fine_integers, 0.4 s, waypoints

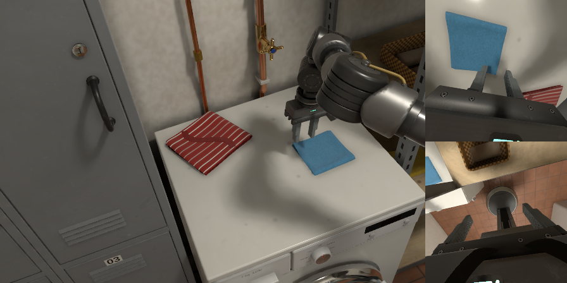R 387 13 370, 0 0 -100, 0 -100 0, 110. L 580 455 76, 0 10 -100, -3 100 9, 38. Camera -150 863 918, 69 -14 -71, -32 -94 -13
38651,1323,37007,31407,22,0,11000,57983,45513,7565,-429,31370,1494,3826

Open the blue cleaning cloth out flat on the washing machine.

38627,1305,37015,31416,21,2,11000,60551,45759,3485,-442,31364,1525,3826
